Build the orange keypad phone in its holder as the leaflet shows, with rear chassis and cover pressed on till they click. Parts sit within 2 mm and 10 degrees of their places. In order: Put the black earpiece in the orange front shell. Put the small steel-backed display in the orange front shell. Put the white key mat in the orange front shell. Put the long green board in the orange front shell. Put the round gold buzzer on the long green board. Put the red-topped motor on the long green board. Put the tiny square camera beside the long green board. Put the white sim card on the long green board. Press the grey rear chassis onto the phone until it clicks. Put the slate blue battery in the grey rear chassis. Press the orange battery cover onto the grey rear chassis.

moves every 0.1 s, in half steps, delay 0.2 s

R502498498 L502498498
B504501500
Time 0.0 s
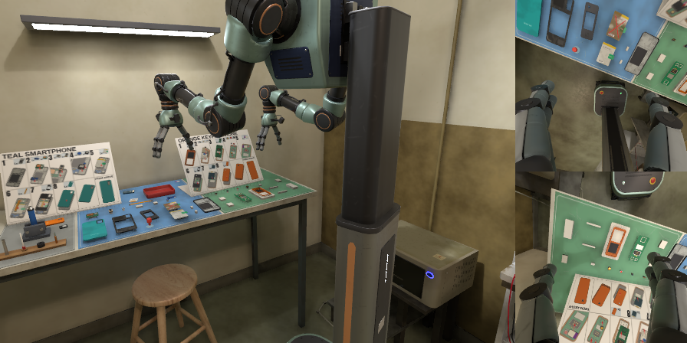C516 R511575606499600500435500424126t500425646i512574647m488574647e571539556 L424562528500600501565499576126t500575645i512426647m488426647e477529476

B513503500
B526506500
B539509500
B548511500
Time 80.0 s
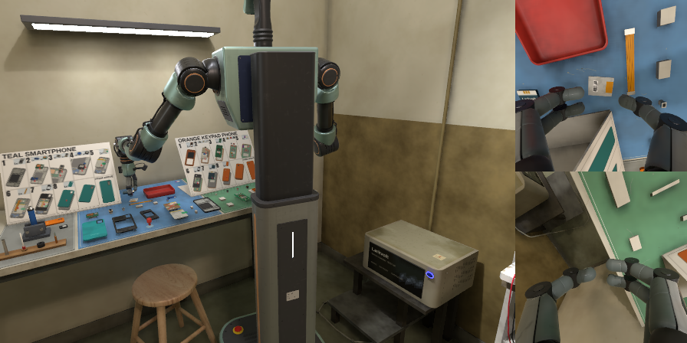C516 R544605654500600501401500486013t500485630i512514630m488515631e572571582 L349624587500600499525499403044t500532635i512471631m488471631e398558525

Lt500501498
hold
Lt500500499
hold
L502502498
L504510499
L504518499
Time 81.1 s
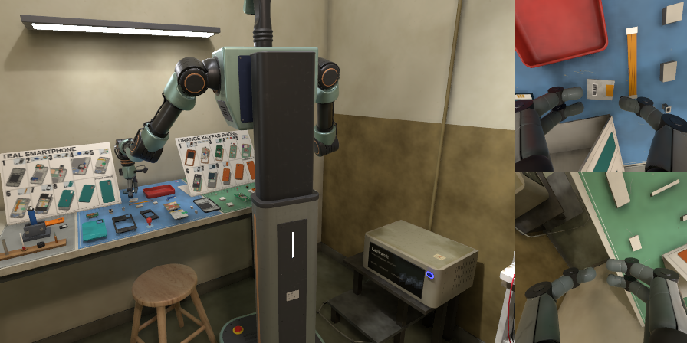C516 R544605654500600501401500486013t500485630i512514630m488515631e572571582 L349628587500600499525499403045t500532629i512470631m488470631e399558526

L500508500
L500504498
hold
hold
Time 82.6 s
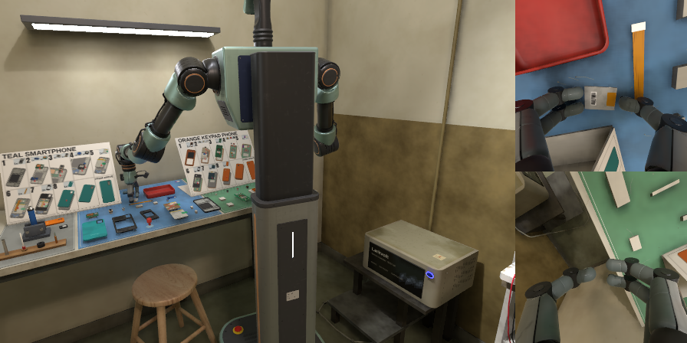C516 R544605654500600501401500486013t500485630i512514630m488515631e572571582 L349633587500600500524500403045t500532629i512470631m488470631e400559527

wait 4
L502500498t500494500i500505500m500505500
L502502498
Li500505500m500505500
R500498498 Lt500497500i500505500m500505500
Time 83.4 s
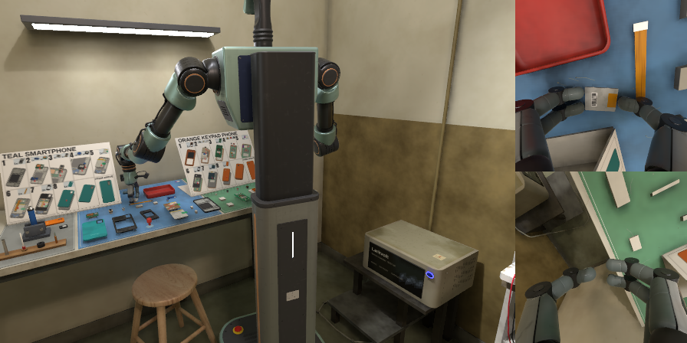C516 R544605654500600501401500486013t500485630i512514630m488515631e572571582 L349634587500600500524500403043t500531629i512470631m488470631e400559527

Lt500501500i500501500m500501500
Lt500498499i500502499m500502499
hold
Lt500497499i500503499m500503499
hold
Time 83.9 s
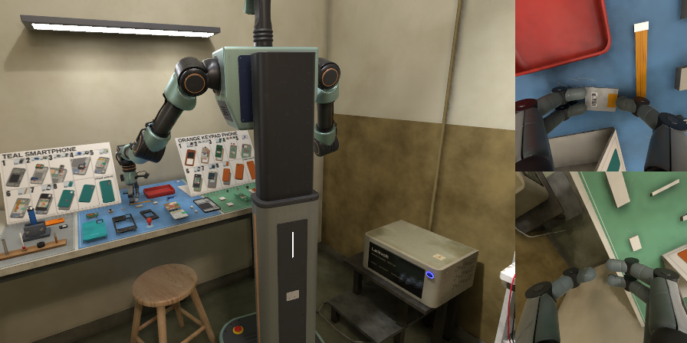C516 R544605654500600501401500486013t500485630i512514630m488515631e572571582 L349634588500600500524500403037t500527629i512474630m488474630e400559528

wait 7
L503494495
L503486495
L502478498
L500476498
L500476498
L502480498
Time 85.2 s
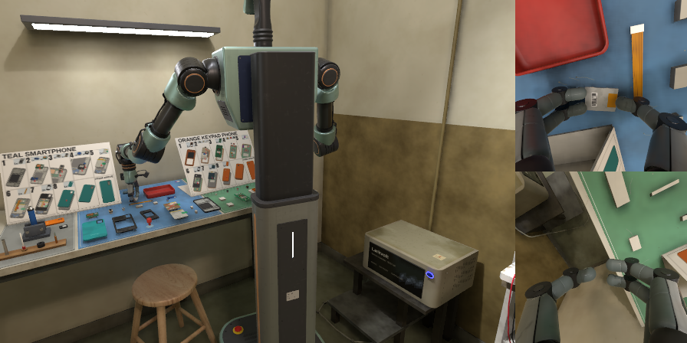C516 R544605654500600501401500486013t500485630i512514630m488515631e571571582 L350632587500600500524500403036t500527630i512474630m488474630e400559526

hold
L502494500
hold
hold
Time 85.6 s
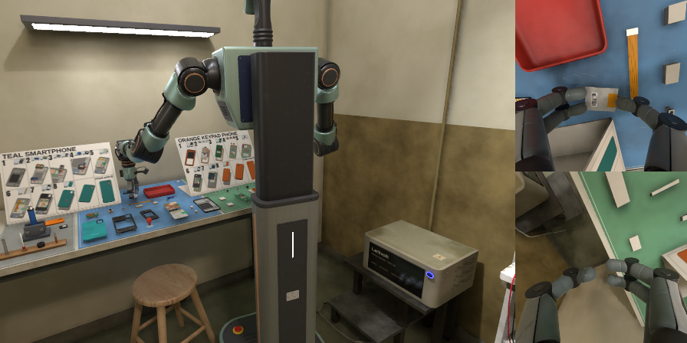C516 R544605654500600501401500486013t500485630i512514630m488515631e572571582 L350628587500600500524500403036t500527630i512474630m488474630e399559525

L502498498
hold
L502496498
L501480496
L501466494
L505460491500496500500
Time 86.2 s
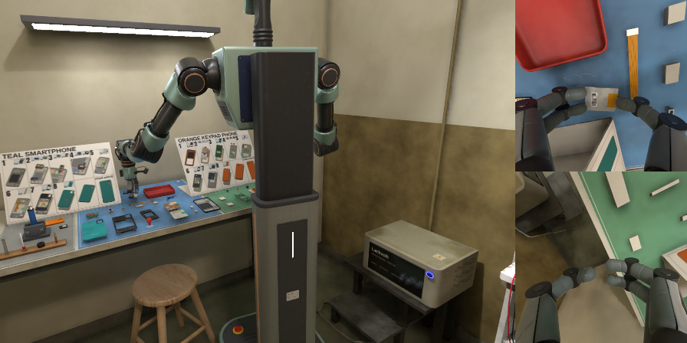C516 R544605654500600501401500486013t500485630i512514630m488515631e572571582 L350628587500600500524500403036t500527630i512474630m488474630e399559525

L509466491500490500500
L517476489500486500500
L526484486500482500500
L534488485500480500500
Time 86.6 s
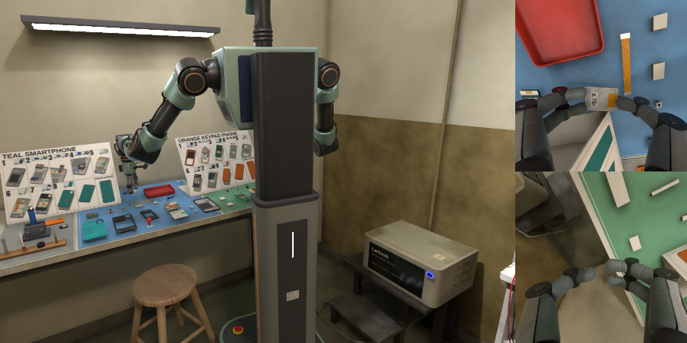C516 R544605654500600501401500486013t500485630i512514630m488515631e572571582 L350622586500600500527500404036t500527630i512474630m488474630e398559522

L538490482500480498500
L544492481500480498500
L550494480500480500500
L560494481500480500500
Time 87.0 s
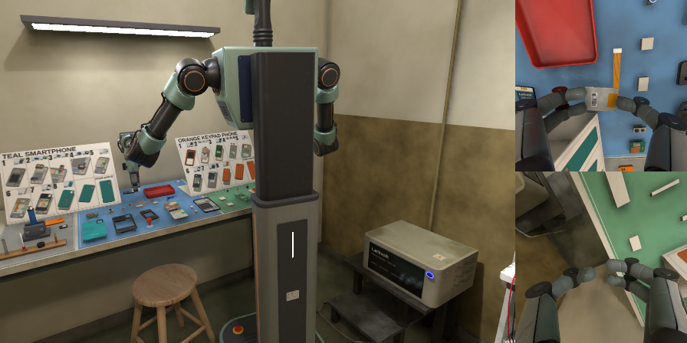C516 R544605654500600501401500486013t500485630i512514630m488515631e572571582 L356619584500600500538500407036t500527630i512474630m488474630e398560516

L568494481500480500500
L576496478500480498500
L575498476500480500500
L583498473500480500500
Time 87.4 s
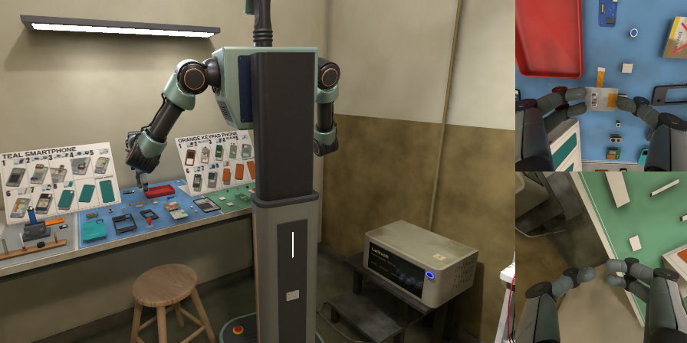C516 R544605654500600501401500486013t500485630i512514630m488515631e571571582 L368618580500600500552500415036t500527630i512474630m488474630e402564508

L587496473500480498500
L583496471500482498500
L575496474500484498500
L560496481500488500500
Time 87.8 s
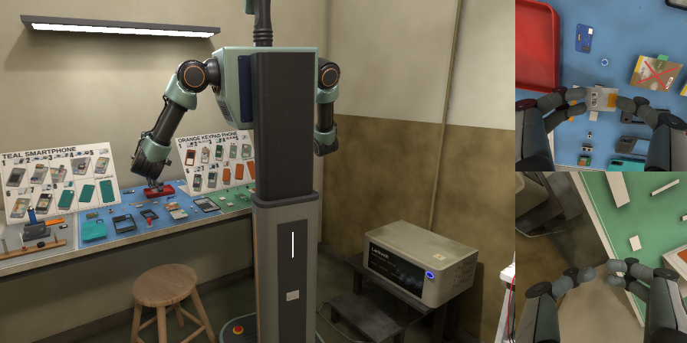C516 R544605654500600501401500486013t500485630i512514630m488515631e571571582 L385618575500600500564500423036t500527630i512474630m488474630e409568500

L543496487500492500500
L523498494
L510498497
hold
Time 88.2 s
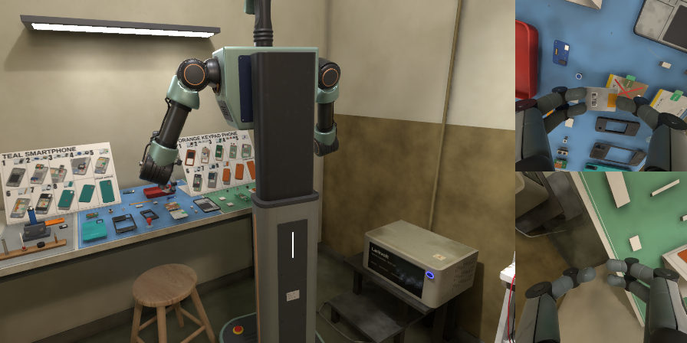C516 R544605654500600501401500486013t500485630i512514630m488515631e571571582 L397617571500600500570500429036t500527630i512474630m488474630e417571495

hold
B499500499
B495497492
B486493478
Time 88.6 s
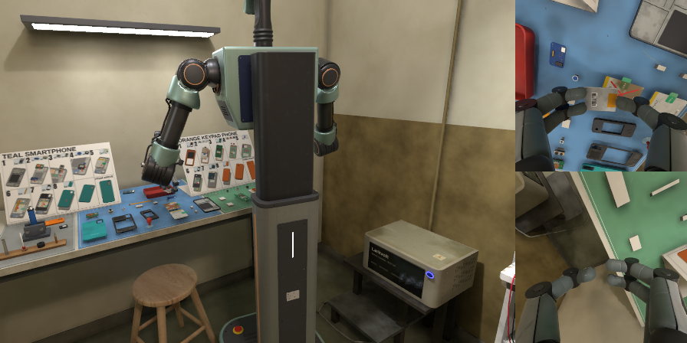C516 R544605654500600501401500486013t500485630i512514630m488515631e571571582 L399617571500600500571500430036t500527630i512474630m488474630e418572495

B475488462
B465483447
B458480436
B452478427
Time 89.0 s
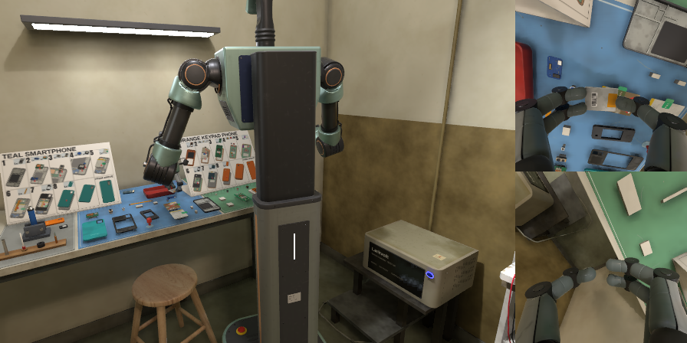C516 R555605648500600500400500491013t500485630i512514630m488515631e580571574 L406618574501600500567499425036t500527630i512474630m488474630e421572497

B451478426
B450478425
B454480430
B460482439
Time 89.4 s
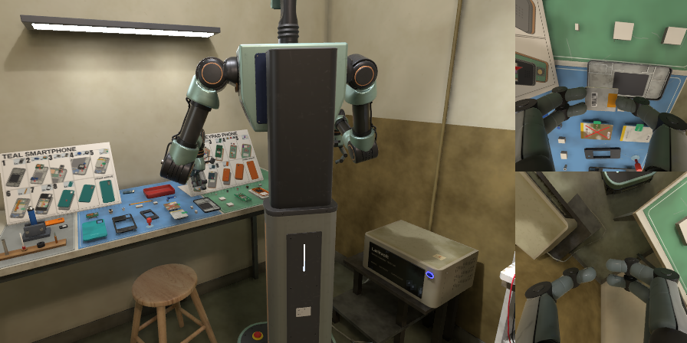C516 R596605621500600501401500511013t500485630i512514630m488515631e605571545 L435617577500600500551500414036t500527630i512474630m488474630e434572499

B468485451
B478489466
B489495482
hold
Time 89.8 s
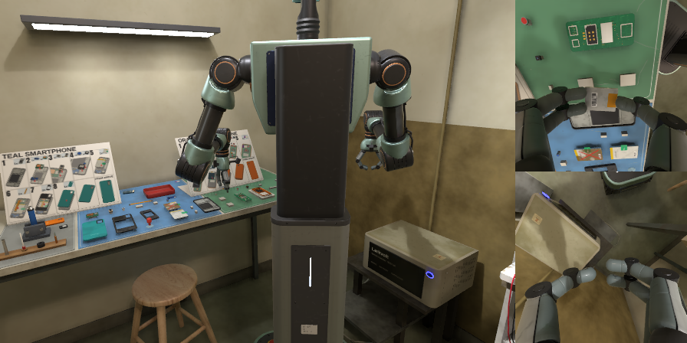C516 R627605590500600501404499528013t500485630i512514630m488515631e622570515 L460617575500600500535500406036t500527630i512474630m488474630e446572500

hold
hold
hold
L503496493500500500500
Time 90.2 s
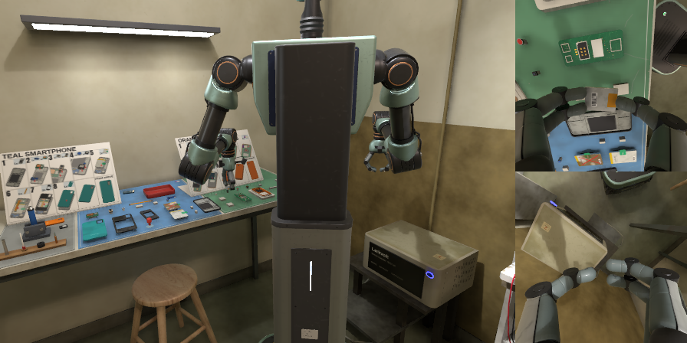C516 R631605585500600501405500531013t500485630i512514630m488515631e624570509 L464617576500600500532500405036t500527630i512474630m488474630e448572500

L501496494
hold
hold
hold
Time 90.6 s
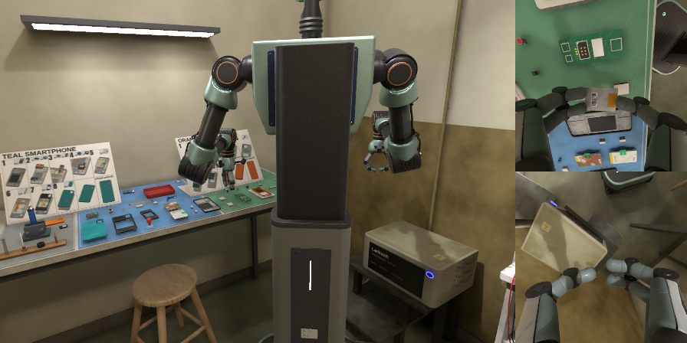C516 R631605585500600501405500531013t500485630i512514630m488515631e624571509 L464617575501600500532499405036t500527630i512474630m488474630e447572500

hold
L513498508500498500500
L529498520500496500500
L544498536500494500500
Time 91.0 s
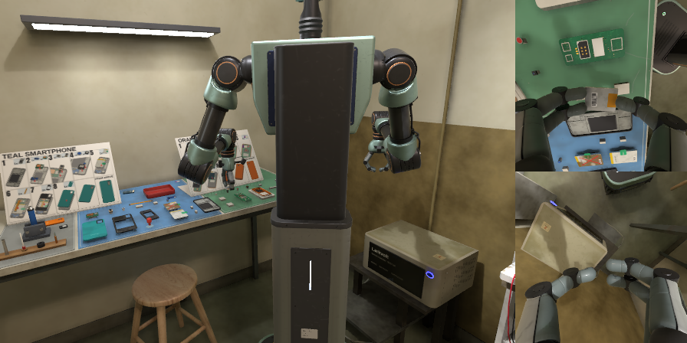C516 R631605586500600501405500531013t500485630i512514630m488515631e624571509 L464617575501600499532499405036t500527630i512474630m488474630e447572500

L551500545500492500500
L556502548500490500500
L555502542500490502500
L552504537500490502500
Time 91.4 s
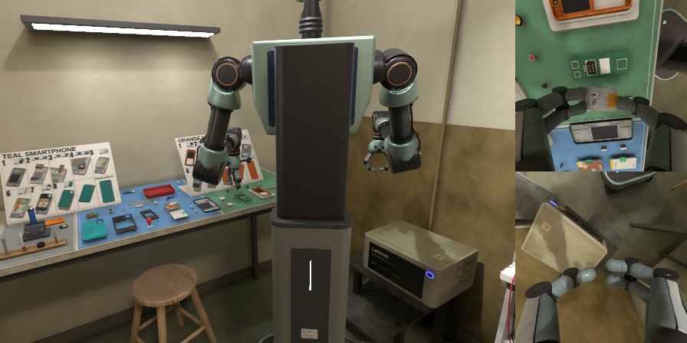C516 R631605585500600501405500531013t500485630i512514630m488515631e624571509 L470617581501600499535499406036t500527630i512474630m488474630e460576507

L550504537500490500500
L548506537502492500500
L544506538502492500500
L542510536500492500500t500496498i500502500m500502500
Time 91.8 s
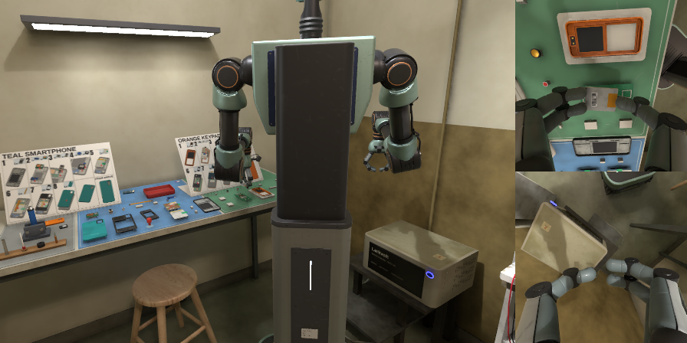C516 R631605585500600501405500531013t500485630i512514630m488515631e624571509 L483619591501600499543498410036t500527630i512474630m488474630e475577515

L538514535500490500500
L533522529502492500500
L528528522502494500500
L518526513
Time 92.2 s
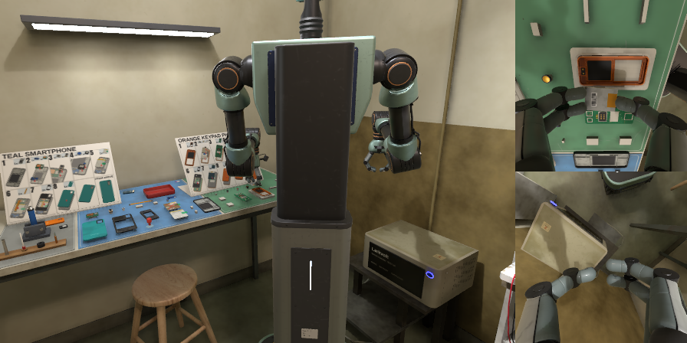C516 R631605585500600501405500531013t500485630i512514630m488515631e624571509 L492621599501600499548499412036t500527629i512474631m488474631e484575522

L513520508500496500500
L507510503
hold
L498498498502500500500
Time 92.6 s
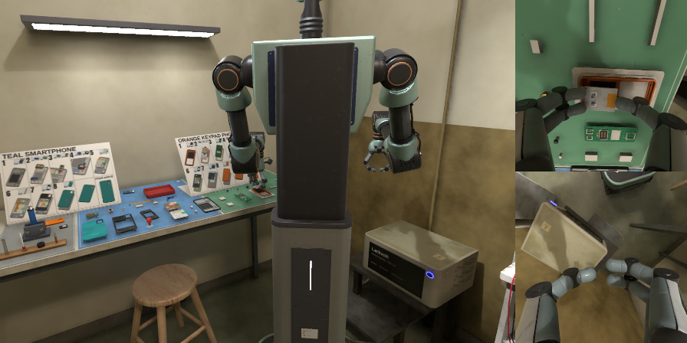C516 R631605585500600501405500531013t500485630i512514630m488515631e624571509 L496626602501600499550499414036t500527629i512474631m488473631e488573525

hold
hold
hold
Lt500497499i500503499m500504499
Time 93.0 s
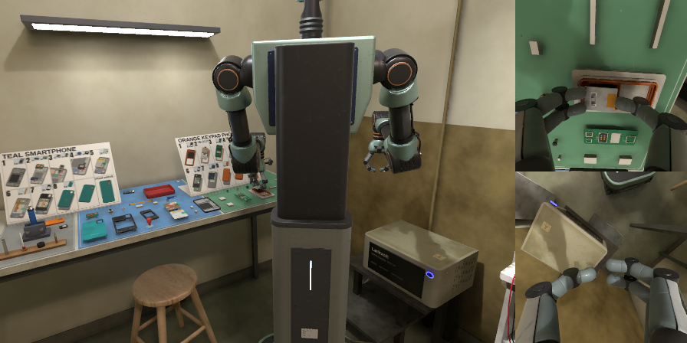C516 R631605585500600501405500531013t500485630i512514630m488515631e624571509 L497627603500600499551499414036t500527629i512474631m488473631e488573525

hold
L498500498
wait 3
L500500498
L499502496
L501504496
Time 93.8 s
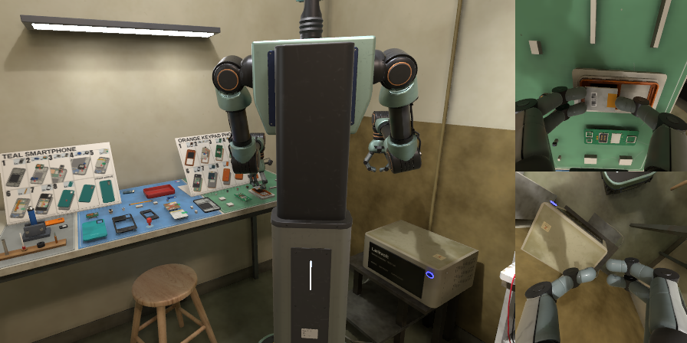C516 R631605585500600501405500531013t500485630i512514630m488515631e624571509 L496627603500600499551499414036t500527629i512474631m488474631e488573525

L501506496
L501506496
L499506496
L500504498
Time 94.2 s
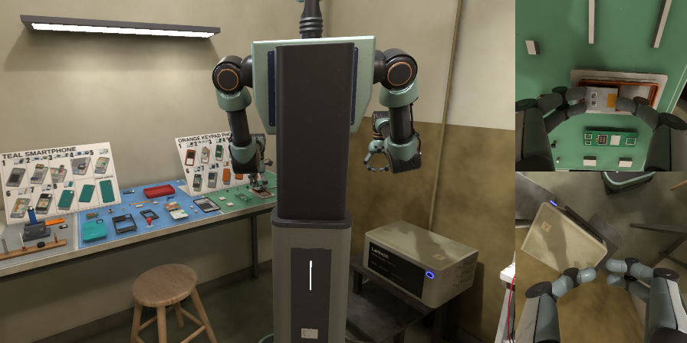C516 R631605585500600501405500531013t500485630i512514630m488515631e624571509 L497628602500600499551499414036t500527629i512474631m488474631e488573525

L500502498
hold
hold
hold
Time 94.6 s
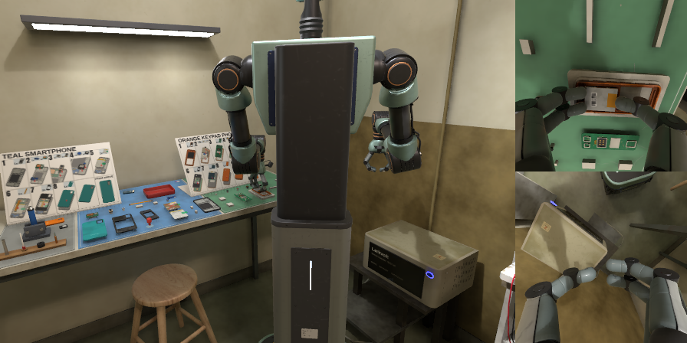C516 R631605585500600501405500531013t500485630i512514630m488515631e624571509 L497630602500600499551499414036t500527629i512474631m488474631e488574524

hold
hold
L500500498
L500504498
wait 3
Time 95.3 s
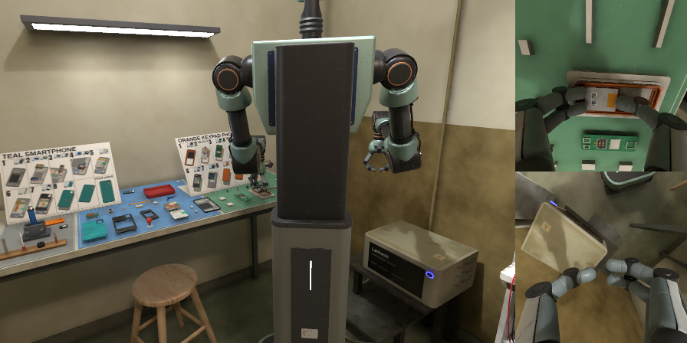C516 R631605585500600501405500531013t500485630i512514630m488515631e624571509 L497630602500600500551499414036t500527629i512474631m488474631e488574524

L500500498
hold
hold
Lt500498499i500502499m500502499
L501500496t500501500i500501500m500501500
Lt500502500i500498500m500498500
Lt500502500i500497500m500497500
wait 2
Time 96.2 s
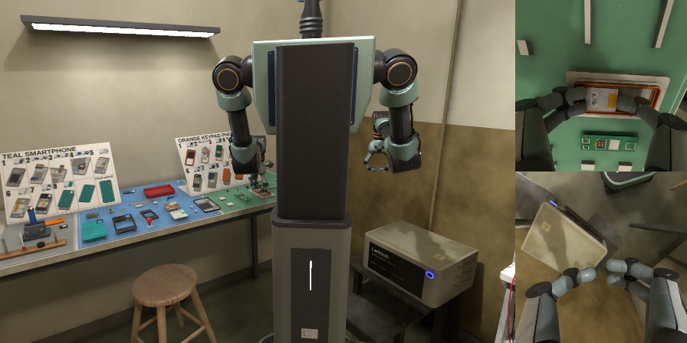C516 R631605585500600501405500531013t500485630i512514630m488515631e624571509 L497630602500600500551499414037t500528629i512474631m488474631e489574524

hold
hold
Lm500499501
hold
Li500498501m500498501
hold
hold
Lm500498501
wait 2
L500500498t500499500i500501500m500501500
Lt500496499i500503499m500503499
hold
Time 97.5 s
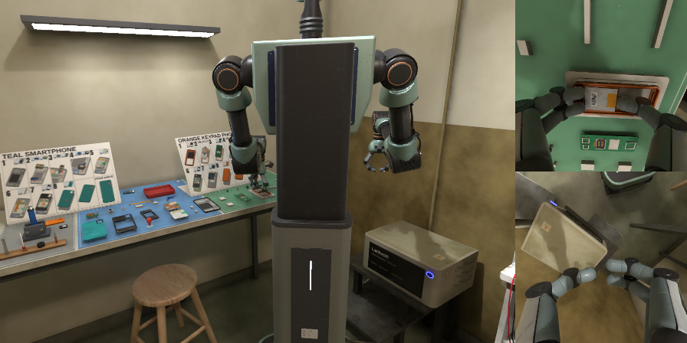C516 R631605585500600501405500531013t500485630i512514630m488515631e624571509 L497630602500600500551499414041t500529629i512471631m488472631e489574524

hold
Lt500498500i500502500m500502500
hold
hold
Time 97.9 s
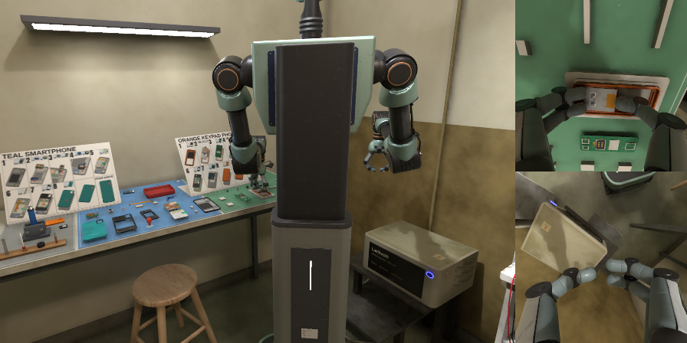C516 R631605585500600501405500531013t500485630i512514630m488515631e624571509 L497630602500600499551499414035t500526629i512474630m488474630e489574524

Lt500498500i500502500m500502500
hold
Lt500501501i500500501m500499501
Li500499501
hold
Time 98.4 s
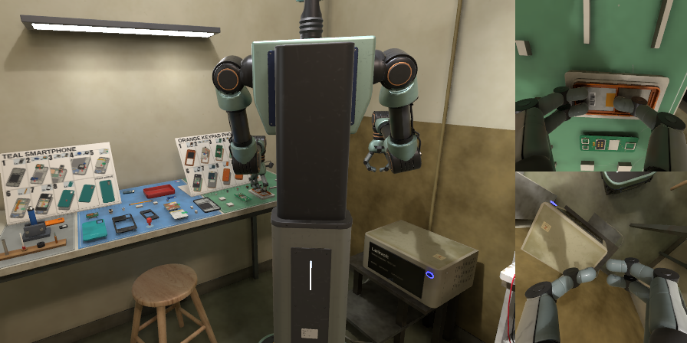C516 R631605585500600501405500531013t500485630i512514630m488515631e624571509 L497630602500600499551499414032t500524629i512476630m488476630e489574524

hold
Lt500501500
hold
Lt500501500
Li500499500
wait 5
L500486498m500499500
L500472500
L498462502
L498462500
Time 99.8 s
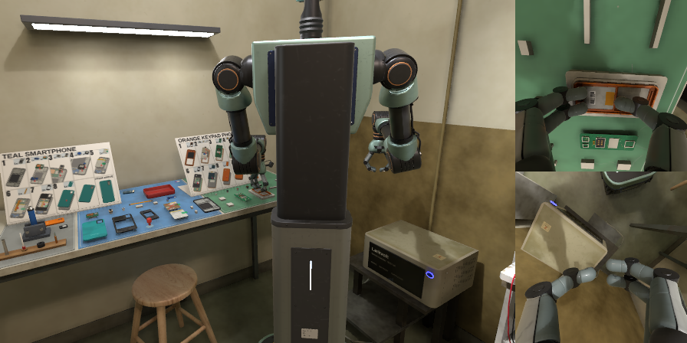C516 R631605585500600501405500531013t500485630i512514630m488515631e624571509 L497629602500600500551499414034t500526629i512475630m488475631e489574524

L498462498
L498464498m500501500
L498474498
hold
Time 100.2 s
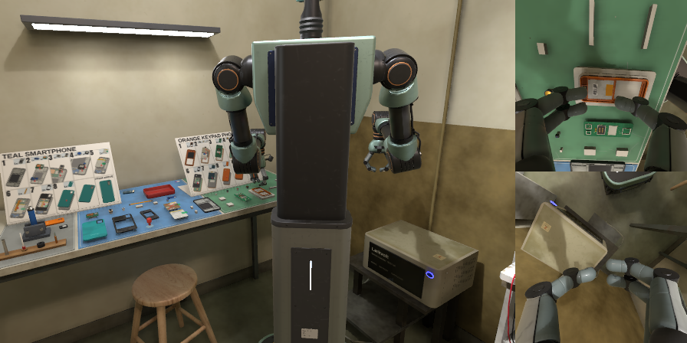C516 R631605585500600501405500531013t500485630i512514630m488515631e624571509 L497622602500600500551499414035t500526629i512475630m488474631e489573525

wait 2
R500494498 L498496498
R500486498e498488502 L498486498e503486504
R500472498e498472502 L500472498e503472504
R498458498e498460502 L500458498e503458504
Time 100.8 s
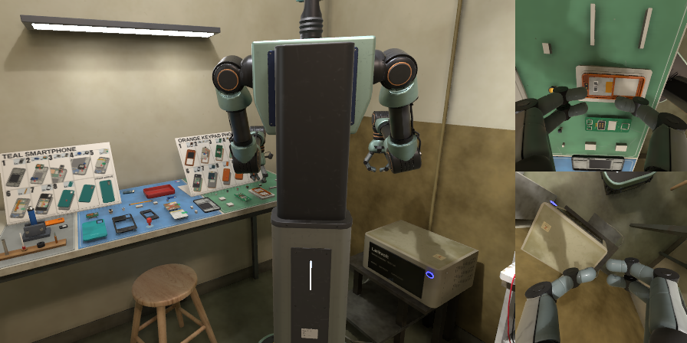C516 R631605585500600501405500531013t500485630i512514630m488515631e624571509 L497619602500600499551499414034t500526630i512475630m488475631e489573525

R497450496e499456504 L500450498e503454504
R498442498e501452506 L500442498e503452506
R500446498e501452506 L500446498e503452504
R500452498e501454504 L500454498e503454504
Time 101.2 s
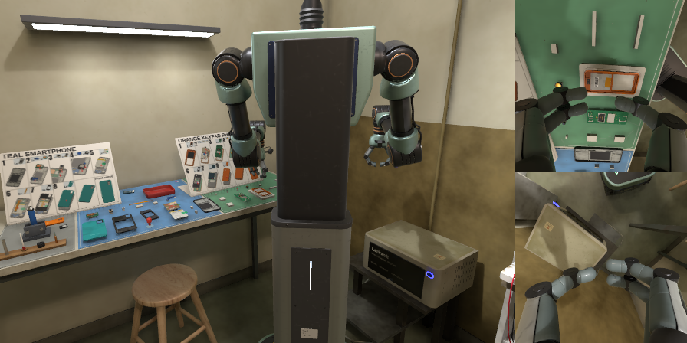C516 R631597585500600501405500531013t500485630i512514630m488515631e624564509 L497612602500600499551499414034t500526630i512475630m488475631e489566525

R500456498e498456502 L498458498e501454504
R500454498e498456502 L498456498e501454504
R500456498e498456502 L498456498e501456504
R500456498e498456502 L500456498e503456504
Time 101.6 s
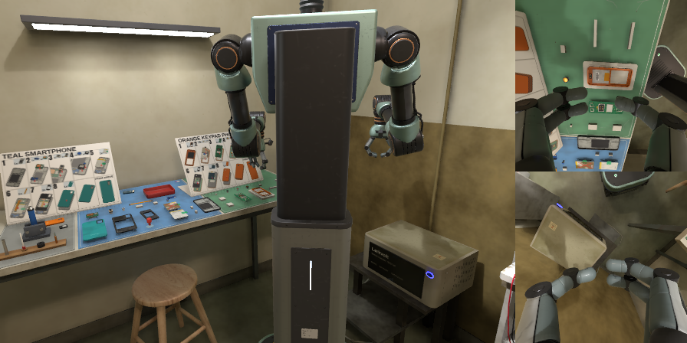C516 R631587585500600501405500531013t500485630i512514630m488515631e624554509 L497602602500600499551499414034t500526630i512475630m488475631e489557526

R500454498e498456502 L500452498e503454504
R498454498e498456502 L500454498e503454504
R498452498e498456502 L500454498e503454504
R497456496e498456502 L497456496e502456502
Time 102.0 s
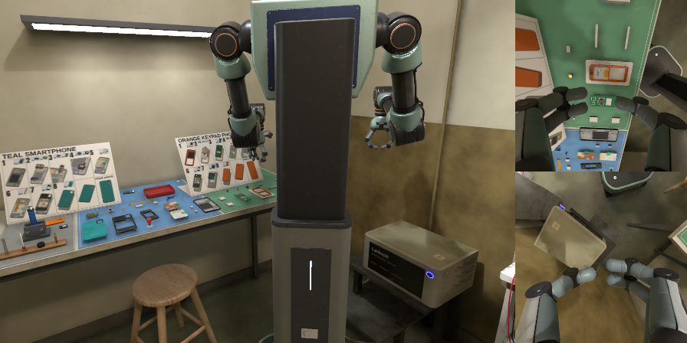C516 R631578585500600501405500531013t500485630i512514630m488515631e624545509 L497593602500600499551499414034t500526630i512475630m488475631e489548526

R500458498e498456500 L497458496e500456502
R500468498e496458499 L498468498e500456502
R500482498 L500482498
hold
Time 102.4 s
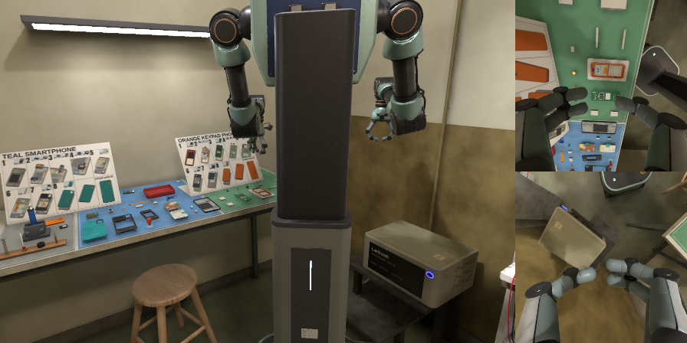C516 R631569585500600501405500531013t500485630i512514630m488515631e624536509 L497584602500600499551499414034t500526630i512475630m488475631e489539525

hold
hold
hold
hold
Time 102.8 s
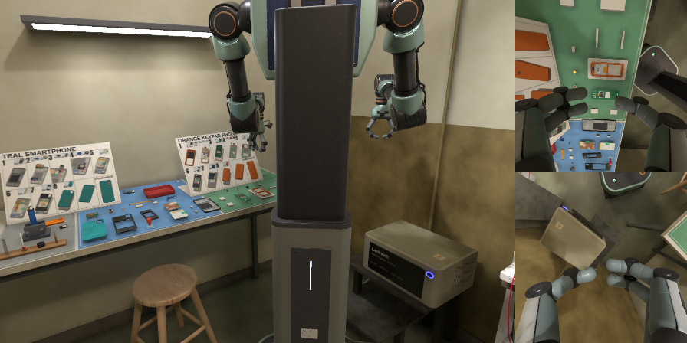C516 R631568585500600501405500531013t500485630i512514630m488515631e624533509 L497582602500600499551499414034t500526630i512475630m488475631e489536525

B503502497
B509507489
B519515477
B529522465
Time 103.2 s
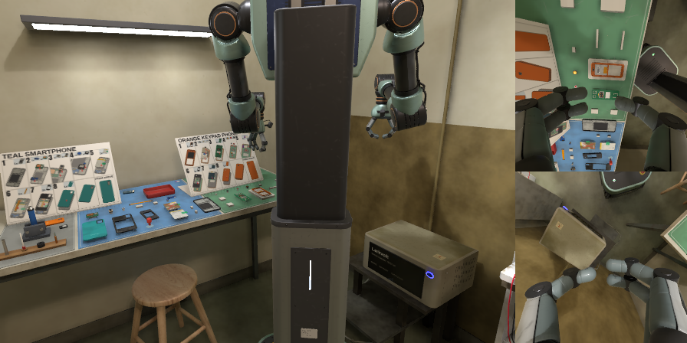C516 R631567585500600501405500532013t500485630i512514630m488515631e624533509 L498582603500600500551499414034t500526630i512475630m488475631e489536526

L493504507498498500500 B538529456
B546534448
B551537441
B555539435
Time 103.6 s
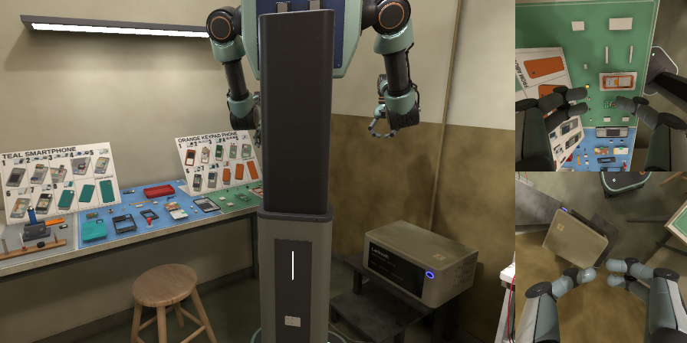C516 R635567589500600501409500541013t500485630i512514630m488515631e620533513 L503582620500600499542499409034t500526630i512475630m488475631e487536542

B555539435
B557540434
B554538438
B549536442
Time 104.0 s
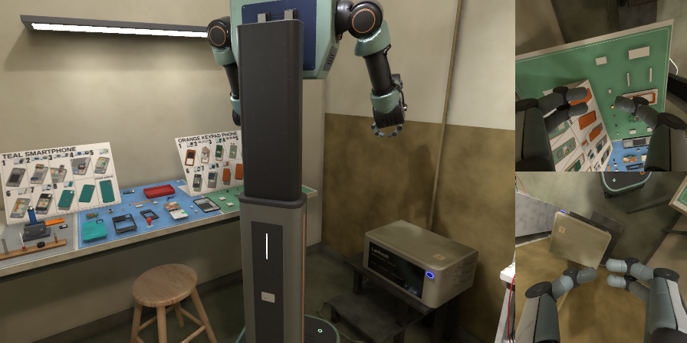C516 R641567594500600501418500557013t500485630i512514630m488515631e614533522 L518582649500600499525499403034t500526630i512475630m488475631e488536574

B542531450
B534525460
B525519470
B514511482
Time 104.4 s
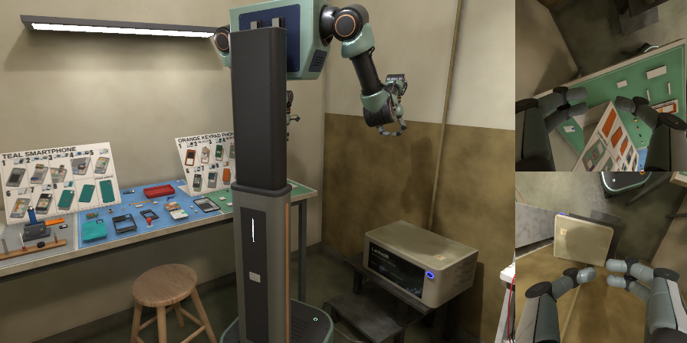C516 R648567598500600501428500569013t500485630i512514630m488515631e609533531 L535582671500600499510499400034t500526630i512475630m488475631e494536602

hold
hold
hold
hold
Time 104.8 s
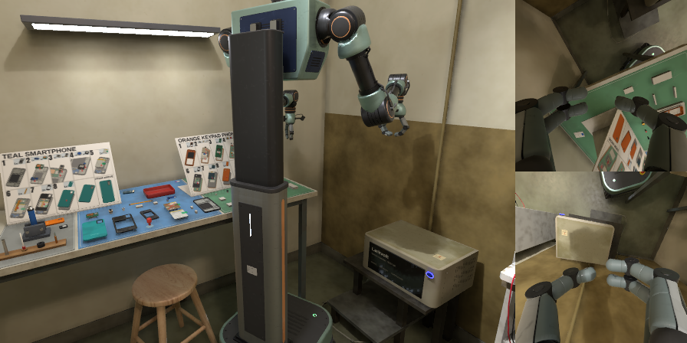C516 R650567598500600501431500573013t500485630i512514630m488515631e608533534 L540582676500600499505499400034t500526630i512475630m488475631e497536612

hold
hold
hold
hold
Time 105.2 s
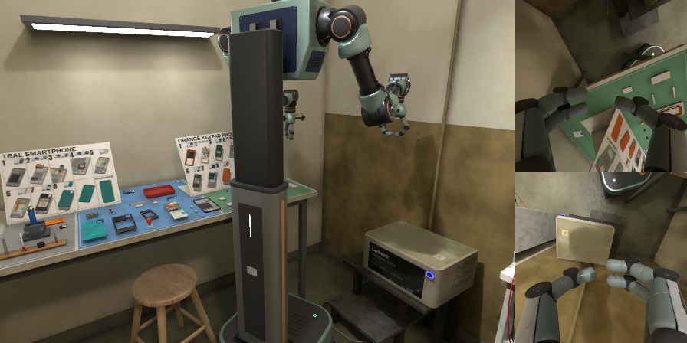C516 R650567598500600501431500573013t500485630i512514630m488515631e608533534 L540582676500600499505499400034t500526630i512475630m488475631e497536612

hold
hold
L487502508500506500500t500502500i500498500m500498500
L477508520500514500500t500504500i500496500m500496500
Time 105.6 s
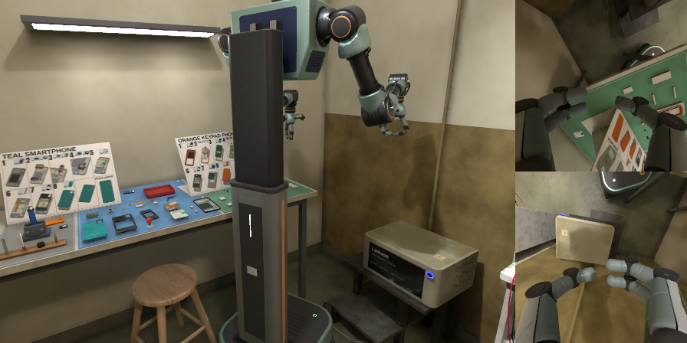C516 R650567598500600501431500573013t500485630i512514630m488515631e608533534 L540582676500600499505499400034t500526630i512475630m488475631e497536612

L465512534500524500500m500496500
L460516541500528498500
L454516543500530498500
L451516540500532500500
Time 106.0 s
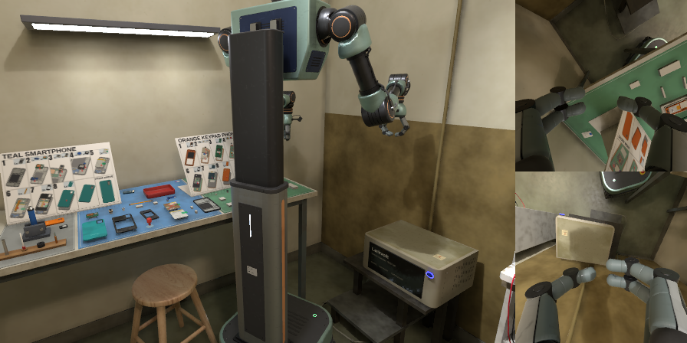C516 R651567598500600501431500573013t500485630i512514630m488515631e608533534 L537583680499600499496499400040t500529629i512472631m488472631e494536615

L451514540502532500500
L450516540502532500500
L449516538500530500500
L447520538500530500500
